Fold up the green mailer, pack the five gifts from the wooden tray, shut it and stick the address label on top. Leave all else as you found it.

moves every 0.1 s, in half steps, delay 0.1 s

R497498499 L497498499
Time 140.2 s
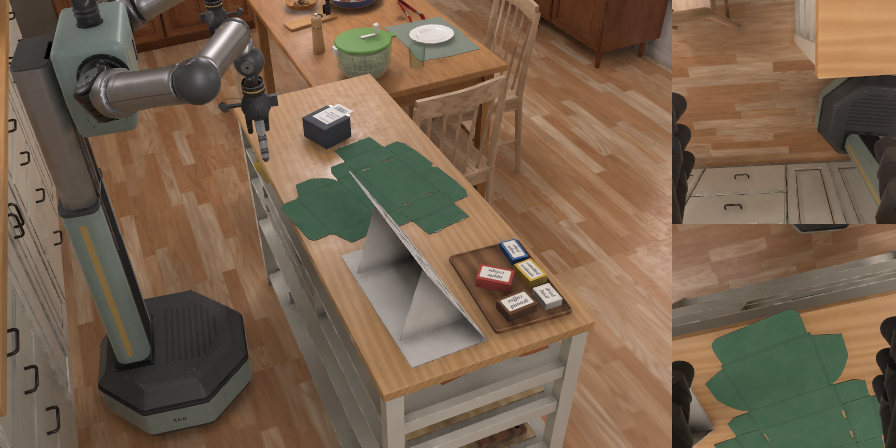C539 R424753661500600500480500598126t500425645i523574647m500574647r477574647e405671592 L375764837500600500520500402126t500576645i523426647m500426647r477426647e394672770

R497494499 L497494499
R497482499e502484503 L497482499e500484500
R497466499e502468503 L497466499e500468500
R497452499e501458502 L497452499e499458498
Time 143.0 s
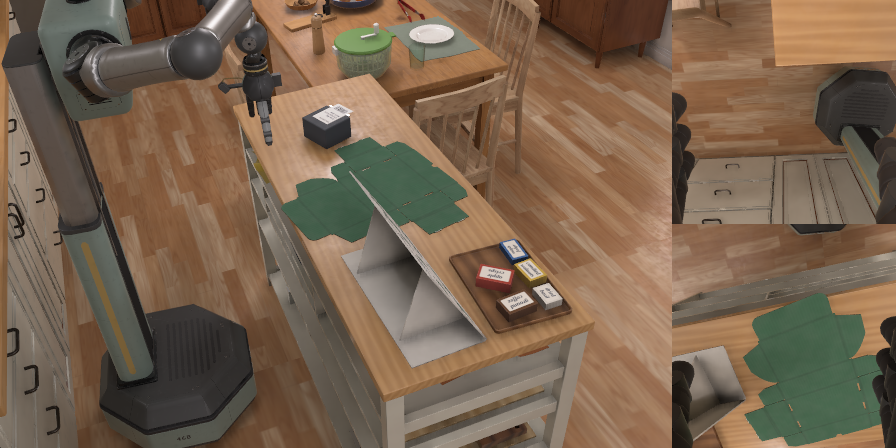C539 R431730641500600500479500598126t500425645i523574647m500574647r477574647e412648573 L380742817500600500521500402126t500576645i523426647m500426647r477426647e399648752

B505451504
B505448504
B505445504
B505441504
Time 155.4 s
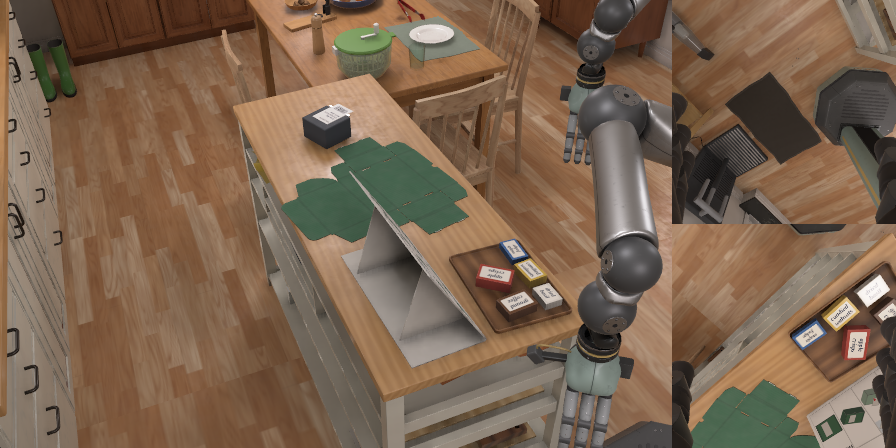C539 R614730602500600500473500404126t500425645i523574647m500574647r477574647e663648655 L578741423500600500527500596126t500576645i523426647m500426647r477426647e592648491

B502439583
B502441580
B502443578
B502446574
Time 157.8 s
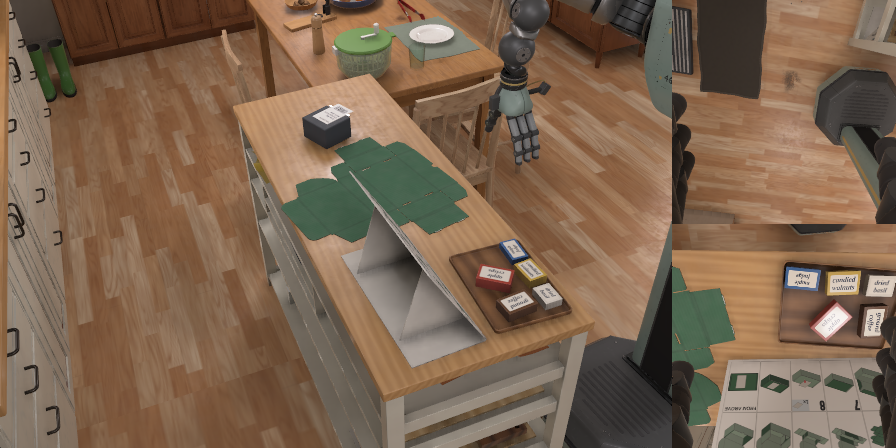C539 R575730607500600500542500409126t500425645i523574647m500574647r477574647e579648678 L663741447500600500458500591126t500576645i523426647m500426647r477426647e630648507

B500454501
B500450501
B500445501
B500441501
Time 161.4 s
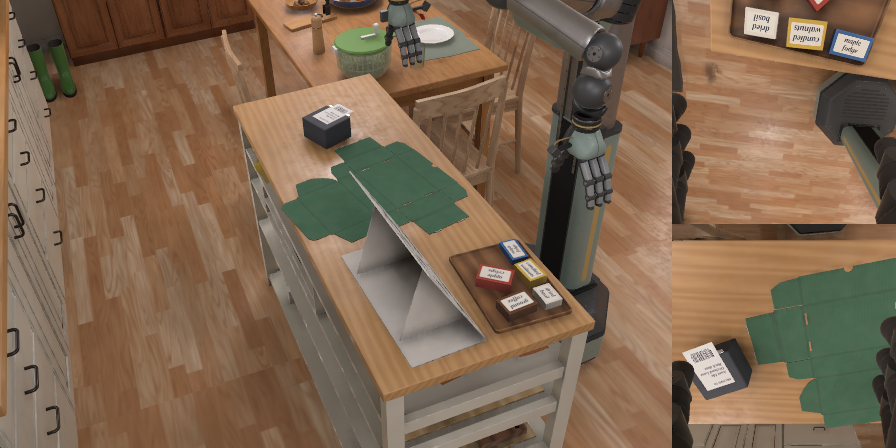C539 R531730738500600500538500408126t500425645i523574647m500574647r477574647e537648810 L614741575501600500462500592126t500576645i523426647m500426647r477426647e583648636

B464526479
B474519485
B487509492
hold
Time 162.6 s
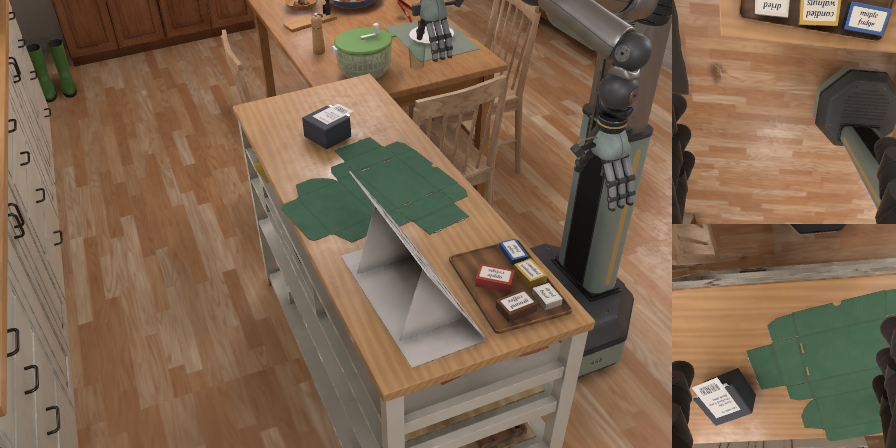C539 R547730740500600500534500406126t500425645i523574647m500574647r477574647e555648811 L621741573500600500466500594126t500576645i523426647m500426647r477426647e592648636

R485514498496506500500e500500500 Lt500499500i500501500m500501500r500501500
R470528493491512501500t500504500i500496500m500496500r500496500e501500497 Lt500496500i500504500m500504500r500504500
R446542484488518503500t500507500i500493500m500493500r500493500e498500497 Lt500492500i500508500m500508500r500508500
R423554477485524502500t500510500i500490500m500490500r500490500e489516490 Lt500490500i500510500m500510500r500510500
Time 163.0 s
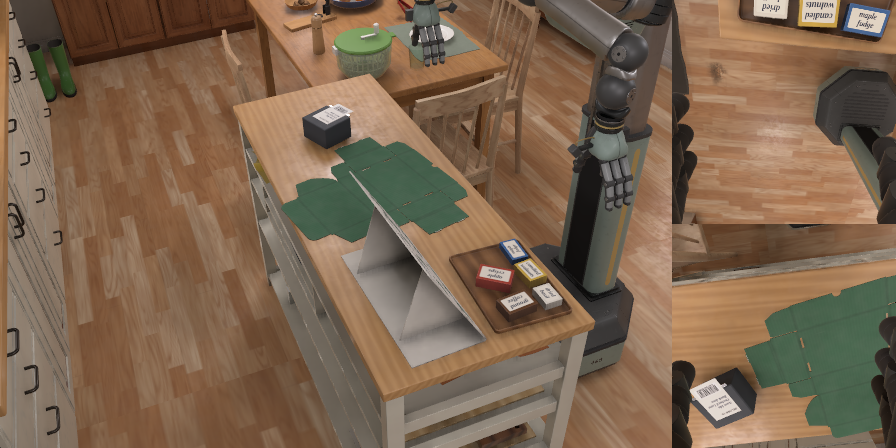C539 R539736738500600495526495404124t500428645i523570647m500570647r477570647e555648811 L621741573500600500466500594124t500572645i523430647m500430647r477430647e592648637

R412562474482528501500t500510500i500490500m500490500r500490500e483538492 Lt500489500i500510500m500510500r500510500
R409568474480528503500t500509500i500489500m500489500r500489500e480554491 Lt500491500i500510500m500510500r500510500
R411570477480528503500t500507500i500489500m500489500r500489500e480562491 Lt500493500i500511500m500511500r500511500
R418566480482528504500t500506499i500489499m500489499r500489499 Lt500494500i500511500m500511500r500511500
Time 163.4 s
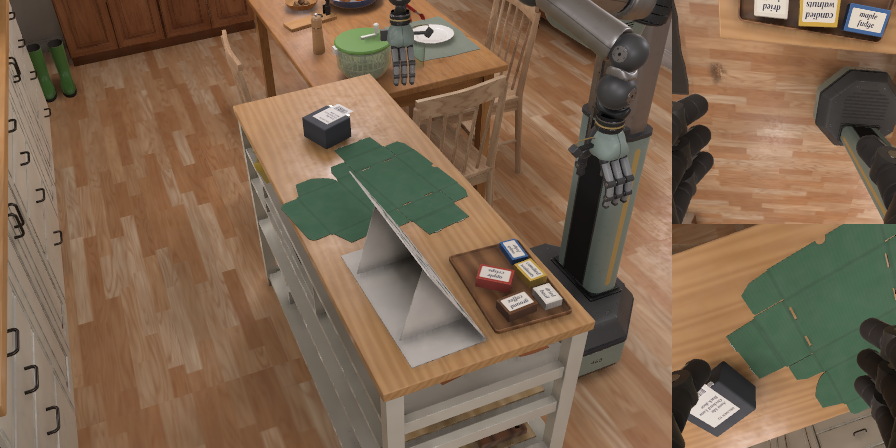C539 R521749732497599484508484402103t500438646i523558647m500558647r477558647e552655809 L620741573500600500466500594102t500561646i523442647m500442647r477442647e592648636

R419570479482530504500t500506499i500489499m500489499r500489499 Lt500494500i500511500m500511500r500511500
R417574476482528504500t500507499i500489500m500489500r500489500 Lt500493500i500511500m500511500r500511500
R415574472480528505500t500508499i500489500m500489500r500489500 Lt500492499i500511500m500511500r500511500
R412572471479530504500t500509500i500489500m500489500r500489500 Lt500491499i500512500m500512500r500512500
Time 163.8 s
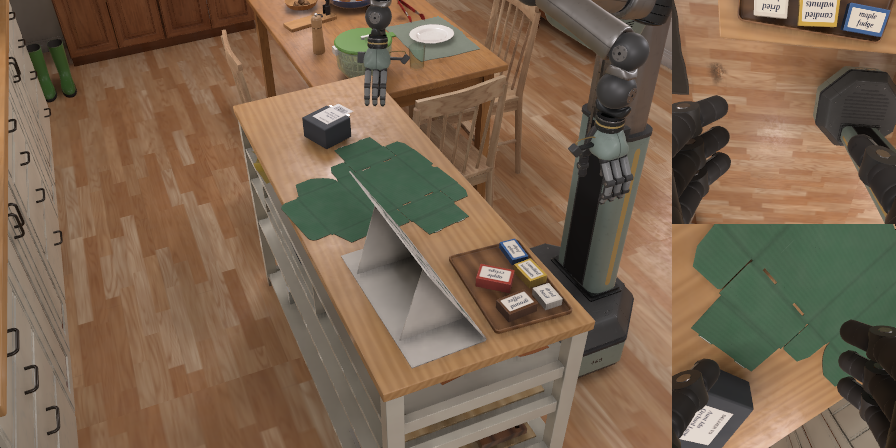C539 R500767726490595471485469406080t500446645i523544647m500544647r477544647e548671804 L621741573500600500466500594080t500554646i523456647m500456647r477456647e592648636

R412568471480528503500t500510500i500488500m500488500r500488500e485558453 Lt500491500i500512500m500512500r500512500
R415568472482528504500t500510500i500488500m500488500r500488500e486560446 Lt500490500i500512500m500512500r500512500
R421564473482528504500t500510500i500488500m500488500r500488500e494566448 Lt500490500i500512500m500512500r500512500
R426564475482528504500t500510500i500490500m500490500r500490500e498568443 Lt500490500i500507500m500507500r500507500
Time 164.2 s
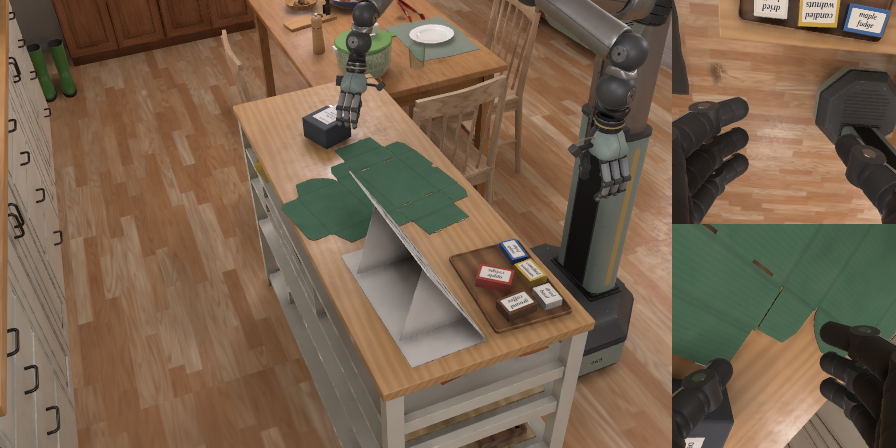C539 R480782720482590461466457416056t500456645i523530647m500530647r477530647e545684794 L620741573500600500466500594056t500544645i523470647m500470647r477470647e592648637

R439552481486522504500t500511500i500495500m500495500r500495500 Lt500490500i500506500m500506500r500506500
R458534488489516502500t500511500i500496500m500496500r500496500 Lt500489500i500504500m500504500r500504500
R480516494t500512500 Lt500488500
R497504499497502502500t500502500 Lt500498500
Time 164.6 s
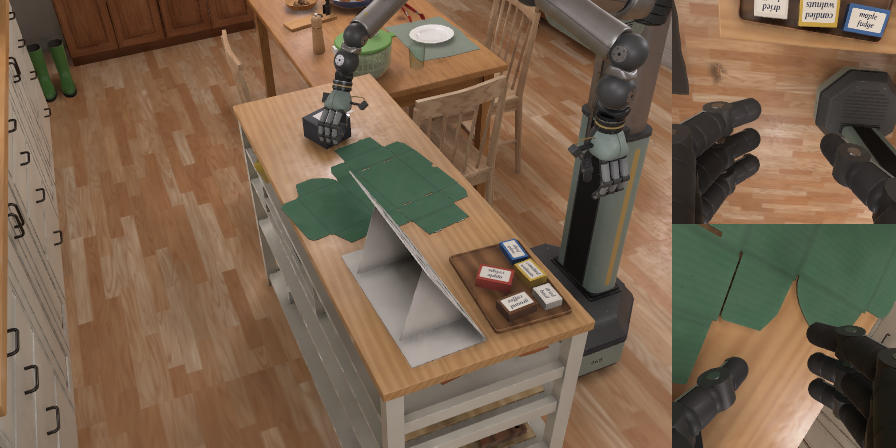C539 R470791717476587457457451424040t500466645i523524646m500524646r477524646e545692786 L620741573500600500466500594040t500534645i523476647m500476647r477476647e592648637

Rt500511497i500493498m500493498r500493498 Lt500492498i500505499m500505499r500505499
Rt500502500i500499500m500499500r500499500 Lt500498500i500501500m500501500r500501500
Rt500505500i500501500m500501500r500501500 Lt500495500
Rt500505499i500499500m500499500r500499500 Lt500494498i500502499m500502499r500502499
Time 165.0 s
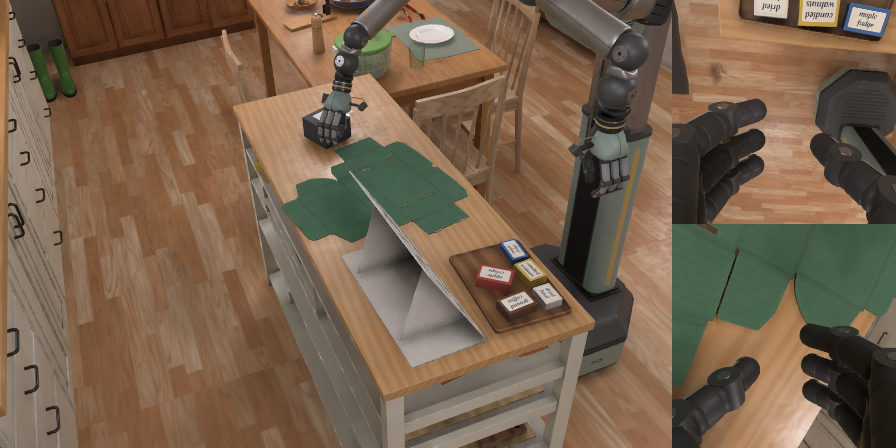C539 R470791717475587456457450425029t500473644i523520646m500520646r477520646e545693785 L621741573500600500466500594031t500528645i523479647m500479647r477479647e592648636

Rt500514495i500494498m500494498r500494498 L503498501t500497500i500499500m500499500r500499500
R504496500t500501501i500501501m500501501r500501501 L505498501
hold
hold
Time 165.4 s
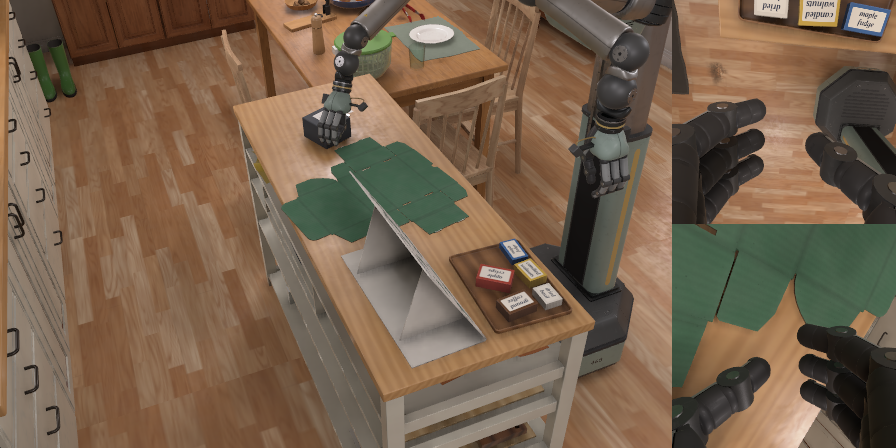C539 R470791716475587456457450425022t500480643i523519646m500519646r477519646e545693786 L621741573500600500466500594029t500525645i523478646m500478646r477478646e592648636

Li500499500m500499500r500499500
hold
Rt500499500i500501500m500501500r500501500
L504498500
L508498498499500498500
L509500495500500496500
L512500493499500494500
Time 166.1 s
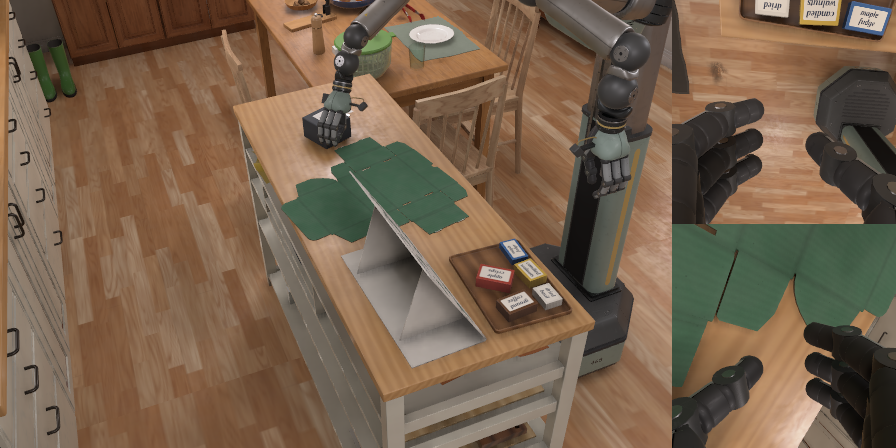C539 R470791717475587456457450425029t500476645i523523647m500523647r477523647e545693786 L621741573501600500466500594030t500525645i523477647m500477647r477477647e592648636

L517500490498502492500e493524500
L518500487498502489500e489530502
L519500486497502488500e491530501
L523498484496502486500e493530500
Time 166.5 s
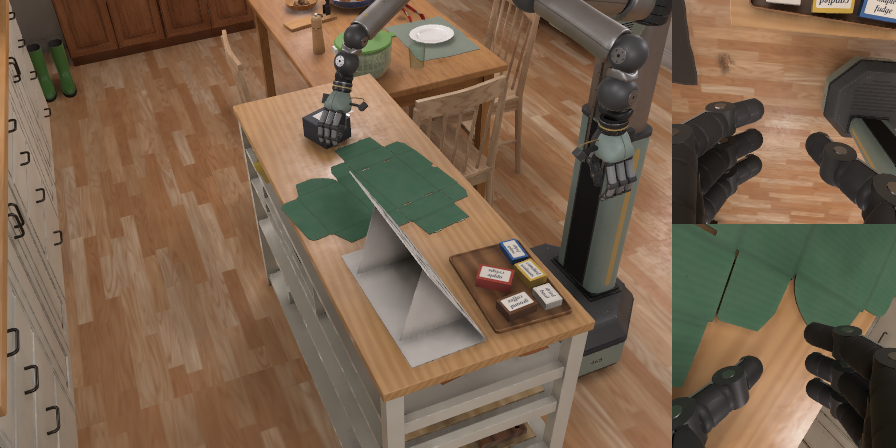C539 R470791717475587456457450425030t500476645i523523647m500523647r477523647e545693786 L624741570507600499467504594030t500525645i523477647m500477647r477477647e591653636

L526498482497502483500e491534501
L527498479496502482500e491540501
L527498479495504480500e492540502
L530496477495504477500e490546503
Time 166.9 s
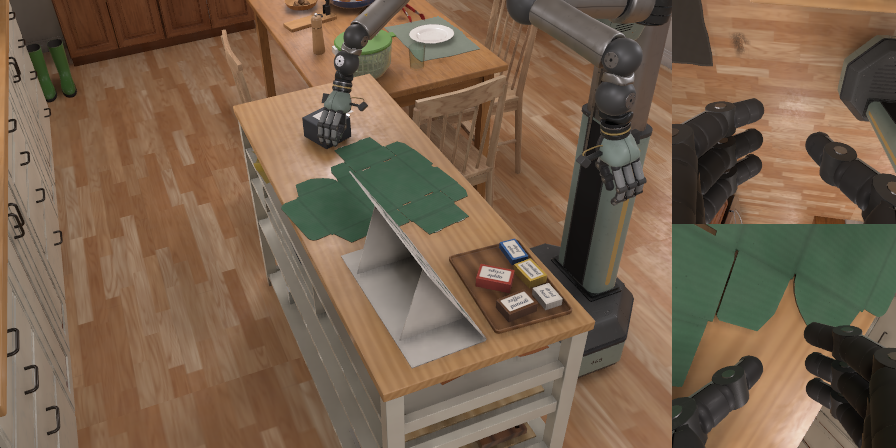C539 R470791717475587456457450425030t500476645i523523647m500523647r477523647e545693786 L630741566519598496469510595030t500525645i523477647m500477647r477477647e590660636

L529492475494504475500e492552502
L529492475495506473500e494558501
L528492473495508473500e494558501
L527492474494506471500e498556504
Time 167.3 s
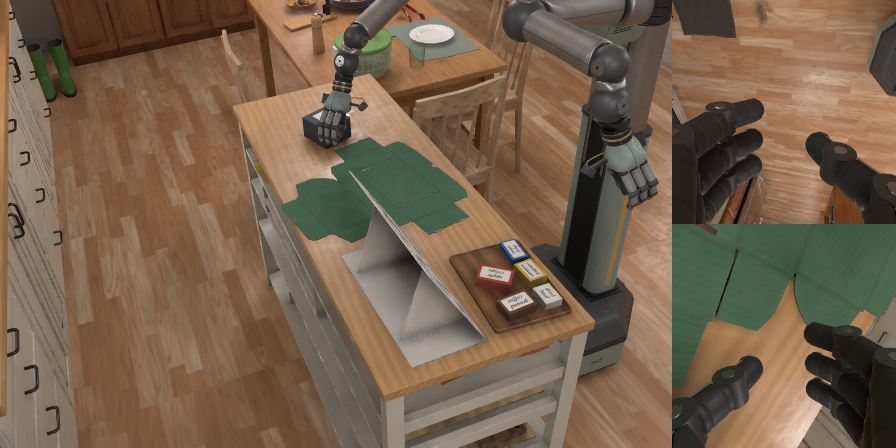C539 R470791716475587456457450425030t500476645i523523647m500523647r477523647e545693785 L637740559540591490477520595030t500525645i523477647m500477647r477477647e588673636

L527488474494508466500e500566507
L521484473494510464500e503568505
L518488475494510464500e507572503
L516488476493510462500e509570506
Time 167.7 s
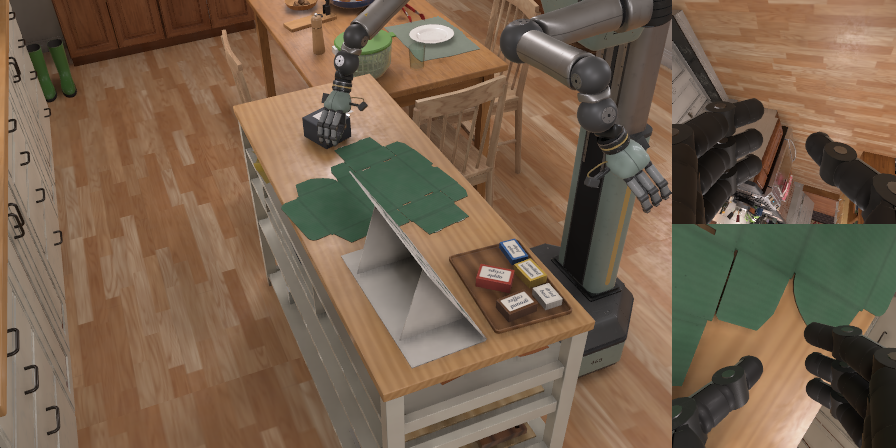C539 R470791717475587456457450425030t500476645i523523647m500523647r477523647e545693786 L641738554558580485488527595030t500525645i523477647m500477647r477477647e588684637

L511488477492512460500e512574509
L505488478494514459500e518576510
L499492482495516456500e521578511
L492496484494516455500e525578515
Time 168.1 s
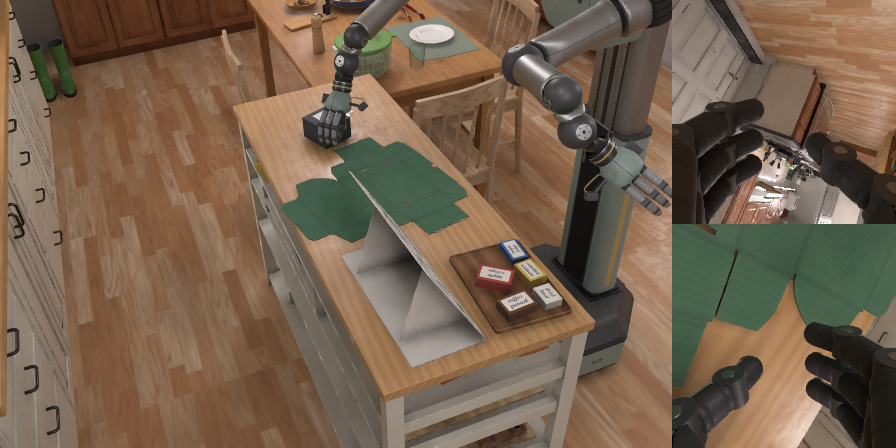C539 R470791717475587456457450425030t500476645i523523647m500523647r477523647e545693786 L644734547579555474508533594030t500525645i523477647m500477647r477477647e592705640

L486498488494518455500e530578515
L480504491494520452500e536578518
L476512496493522450500e540578520
L471520502494522452500e546574521
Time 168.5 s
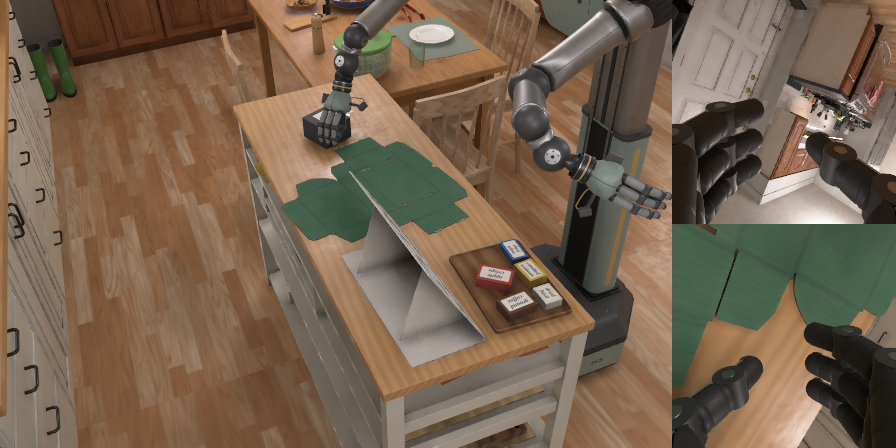C539 R470791717475587456457450425030t500476645i523523647m500523647r477523647e545693786 L640734544588528462530531590030t500525645i523477647m500477647r477477647e598719643

L466528509496524451500e550572524
L464538515497526448500e555570525
L461550521497528448500e561566526
L453558531495534449500e564564531
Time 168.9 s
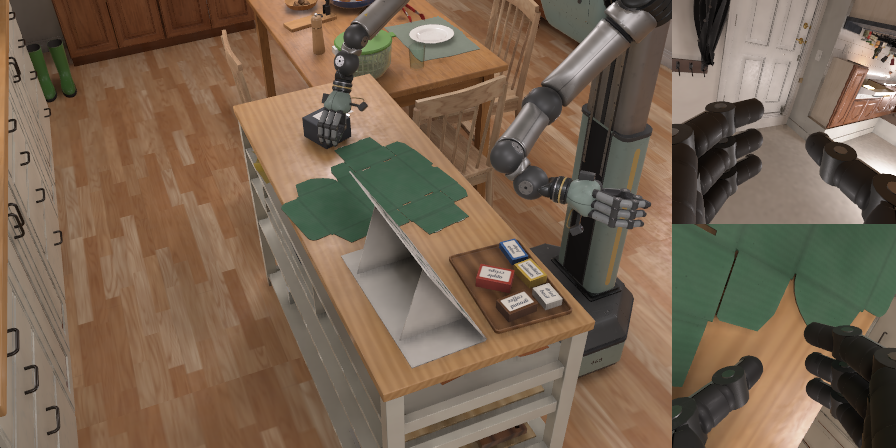C539 R470791717475587456457450425030t500476645i523523647m500523647r477523647e545693786 L631741546581488443558515580030t500525645i523477647m500477647r477477647e613739651

L422538533490540461500e552548532
L380496533482546485500e523520526
L350460535477550505500e498500520
L340450546478552511500e491494520
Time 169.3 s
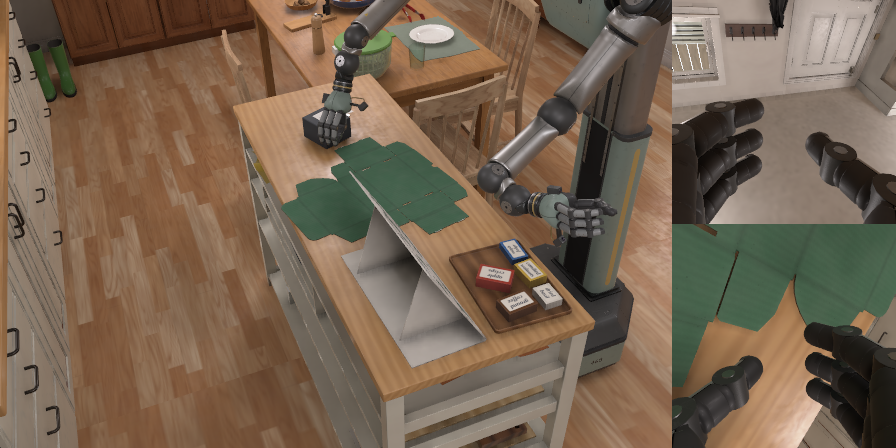C539 R470791717475587456457450425030t500476645i523523647m500523647r477523647e545693786 L609745553555466424583508556030t500525645i523477647m500477647r477477647e620746657

L343452561478552511500e492494521
L346452578480554512500e493496523
L356454590482554513500e496498521
L357462604482558513500e499498522
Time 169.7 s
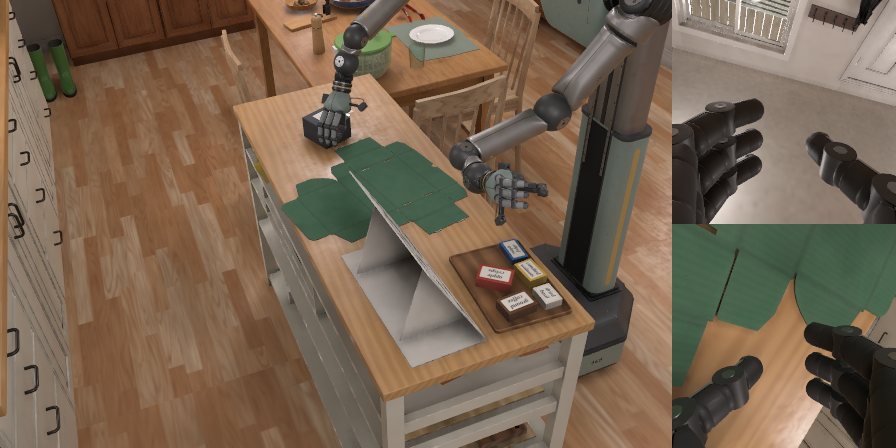C539 R470791717475587456457450425030t500476645i523523647m500523647r477523647e545693786 L573734567525457413596522517030t500525645i523477647m500477647r477477647e619746663

L360494609482574516500e515510517
L364538604481594523500e540526501
L366542603478606521500e544528476
L368512606471606513500e532516448
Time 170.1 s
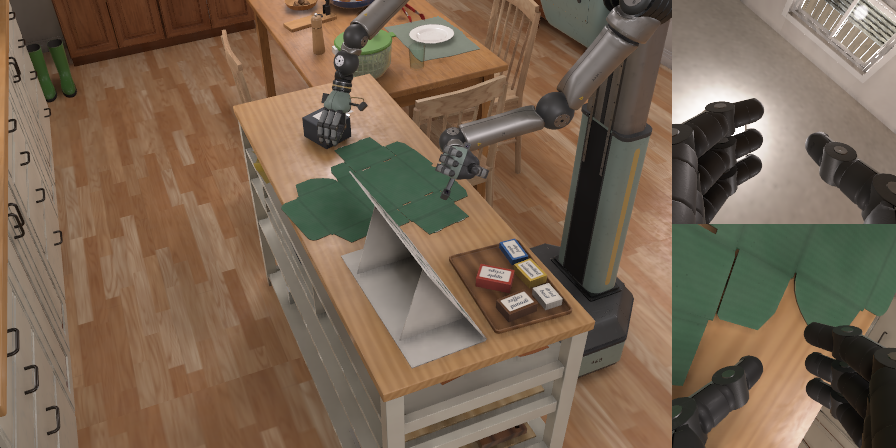C539 R470791717475586456457450425030t500476645i523523647m500523647r477523647e545693786 L544735588487448416588533466030t500525645i523477647m500477647r477477647e624749665

L379494616466602506500e519504432
L400500620464596499500e511496425
L424508614460590492500e503486416
L448516599458582488500e498476412
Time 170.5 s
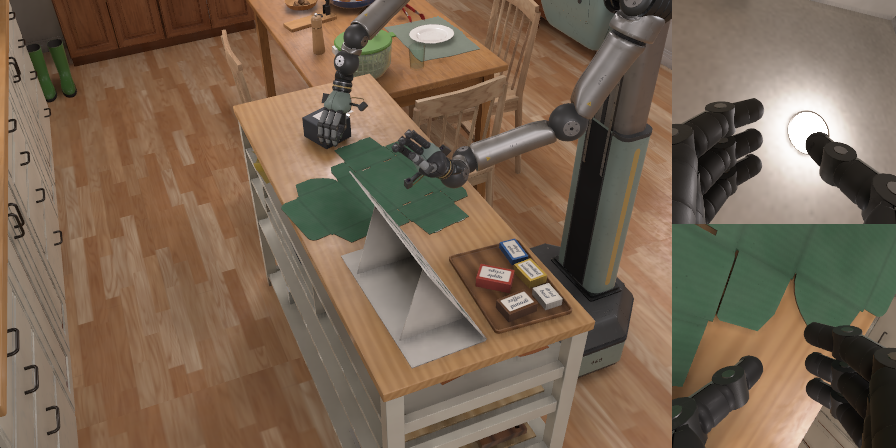C539 R470791717475587456457450425030t500476645i523523647m500523647r477523647e545693786 L516737615440430460536522409030t500525645i523477647m500477647r477477647e629751653

L471536583458578481500e495472412
L491558562463574474500e497466410
L493566539479574461500e496460413
L475548525510568447500
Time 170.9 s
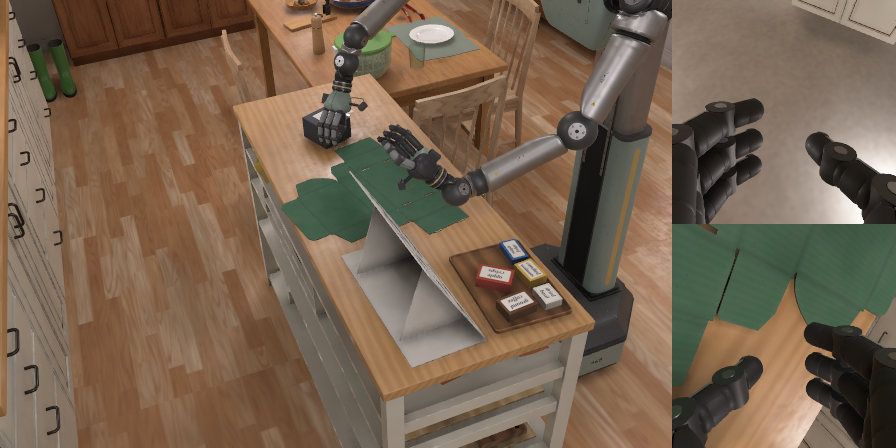C539 R470791717475587456457450425030t500476645i523523647m500523647r477523647e545693786 L508746636425437520479493402030t500525645i523477647m500477647r477477647e629746635

L456526524534556437500
L453522534540544431500
L464528541538538428500
L480538540534532425500
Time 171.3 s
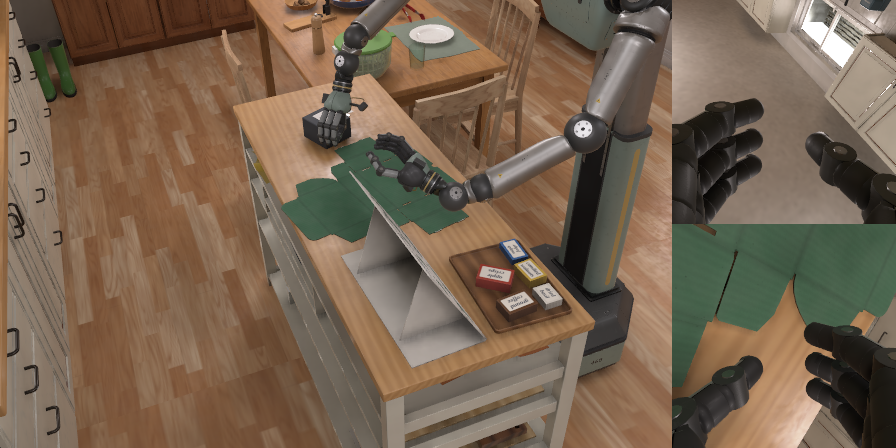C539 R470791717475587456457450425030t500476645i523523647m500523647r477523647e545693786 L500756644419464546444529423030t500525645i523477647m500477647r477477647e628738622

L492544537527526425500
L499542533522518425500
L498534527520510429500
L496528521516506434500e471456480
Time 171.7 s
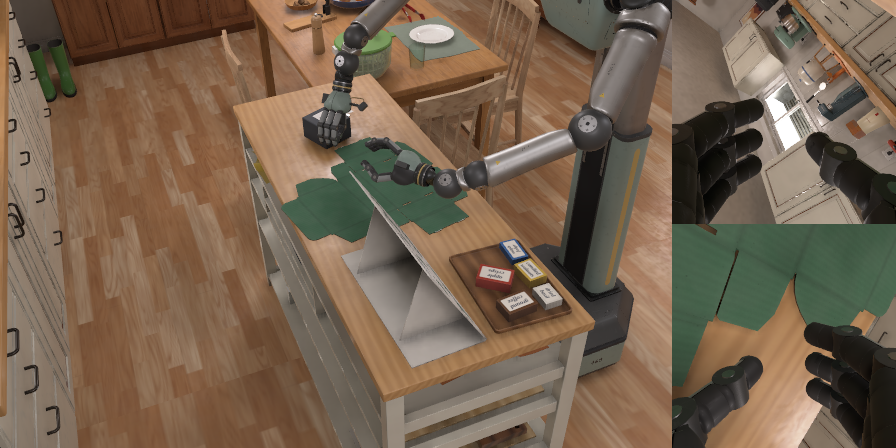C539 R470791717475587456457450425030t500476645i523523647m500523647r477523647e545693786 L497768654419503558465577447030t500525645i523477647m500477647r477477647e627730613

L499522514509500438500
L505518509506496440500
L515516505503494444500
L522514498499492449500
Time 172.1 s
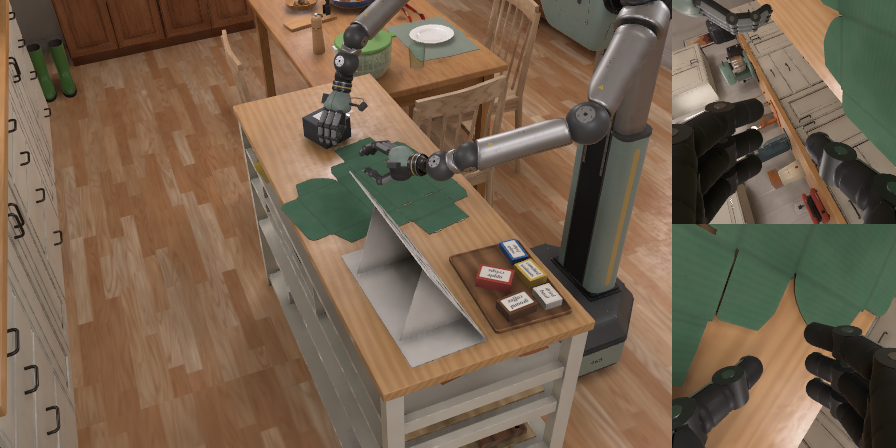C539 R470791717475587456457450425030t500476645i523523647m500523647r477523647e545693786 L496774656426531559500588453030t500525645i523477647m500477647r477477647e623723609

L525514492497490453500
L527512486495488456500
L529508482492488460500
L531504479490488464500
